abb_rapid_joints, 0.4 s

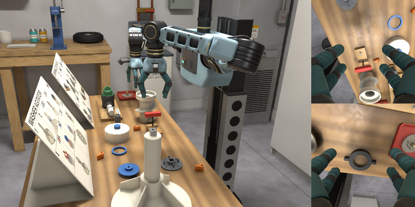R joints 96 51 -90 131 -85 91 -19, 348 -136 136, 0 0 -100, 16 -99 0, 83, tips 19 -50 131, 19 50 131, -19 50 131, -19 -50 131. L joints 144 75 -125 123 -69 98 31, 370 300 229, 0 -1 -100, 97 -25 0, 59, tips 19 38 131, 19 -38 131, -19 -38 131, -19 38 131. Torso joints 620. Base. Camera 636 1230 568, -26 -89 -37, -96 27 2
T_ROB_R: MoveAbsJ [95.6,50.7,-89.7,130.7,-84.7,91.2,-19.4], vmax, fine, tool0;
T_ROB_R: g_MoveTo 83.1;
T_ROB_R: Set_thumb [18.5,-49.7,130.8];
T_ROB_R: Set_index [18.6,49.6,130.9];
T_ROB_R: Set_middle [-18.6,50.0,130.7];
T_ROB_R: Set_ring [-18.6,-49.9,131.2];
T_ROB_L: MoveAbsJ [144.3,74.7,-124.7,122.7,-69.2,98.2,30.6], vmax, fine, tool0;
T_ROB_L: g_MoveTo 59.1;
T_ROB_L: Set_thumb [18.6,37.6,131.0];
T_ROB_L: Set_index [18.6,-37.8,131.3];
T_ROB_L: Set_middle [-18.6,-37.7,131.3];
T_ROB_L: Set_ring [-18.6,37.5,131.2];
Set_torso [620.5];
Set_base [0.0,0.0,0.0];

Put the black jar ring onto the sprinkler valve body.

T_ROB_R: MoveAbsJ [93.6,52.5,-89.8,136.7,-86.2,90.4,-35.6], vmax, fine, tool0;
T_ROB_R: g_MoveTo 90.7;
T_ROB_R: Set_thumb [18.5,-53.6,130.8];
T_ROB_R: Set_index [18.6,53.0,130.9];
T_ROB_R: Set_middle [-18.6,52.7,130.7];
T_ROB_R: Set_ring [-18.6,-52.9,131.2];
T_ROB_L: g_MoveTo 59.6;
T_ROB_L: Set_thumb [18.5,37.5,131.0];
T_ROB_L: Set_index [18.6,-37.5,131.3];
T_ROB_L: Set_middle [-18.6,-37.5,131.3];
T_ROB_L: Set_ring [-18.6,37.3,131.2];
Set_base [0.0,0.1,0.0];
